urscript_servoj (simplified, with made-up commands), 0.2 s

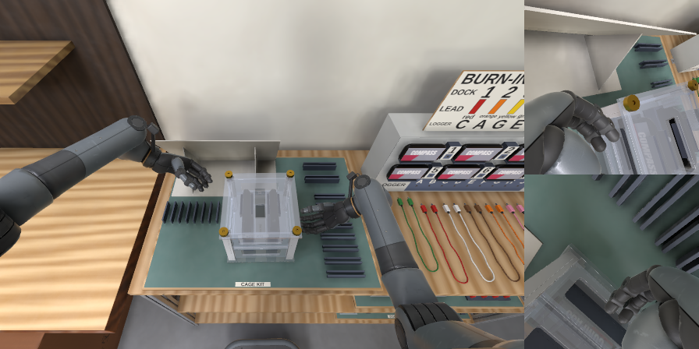R joints 12 12 1 73 62 -89 81, 503 -141 121, -8 100 -6, 6 -5 -100, 60, tips 17 8 123, 27 85 125, 6 85 124, -16 85 121. L joints 45 53 -54 70 123 -70 24, 547 176 247, -64 -70 -32, -68 32 66, 52, tips 17 -13 123, 27 -81 125, 6 -82 125, -16 -82 121. Torso joints 929. Base. Head -1 52. Camera 126 -1 817, 62 -1 -78, -1 -100 0
right: servoj([0.2050, 0.2092, 0.0117, 1.2825, 1.0788, -1.5502, 1.4074])
right: rq_move(95)
right: set_thumb([0.017, 0.008, 0.123])
right: set_index([0.027, 0.085, 0.125])
right: set_middle([0.006, 0.085, 0.124])
right: set_ring([-0.016, 0.085, 0.121])
left: servoj([0.7857, 0.9199, -0.9418, 1.2132, 2.1418, -1.2269, 0.4260])
left: rq_move(116)
left: set_thumb([0.017, -0.013, 0.123])
left: set_index([0.027, -0.081, 0.125])
left: set_middle([0.006, -0.082, 0.125])
left: set_ring([-0.016, -0.082, 0.121])
set_torso([0.929])
set_base([0.000, 0.000, 0.0000])
set_head([-0.0111, 0.9001])

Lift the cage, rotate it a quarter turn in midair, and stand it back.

right: servoj([0.2128, 0.2170, 0.0019, 1.2234, 1.1377, -1.4958, 1.4411])
right: rq_move(92)
right: set_middle([0.006, 0.086, 0.124])
right: set_ring([-0.016, 0.086, 0.121])
left: servoj([0.7437, 0.9075, -0.9763, 1.2028, 2.1757, -1.1685, 0.6210])
left: rq_move(109)
left: set_thumb([0.017, -0.011, 0.123])
left: set_index([0.027, -0.083, 0.125])
left: set_middle([0.006, -0.083, 0.125])
left: set_ring([-0.016, -0.083, 0.121])
set_base([0.000, 0.000, -0.0003])
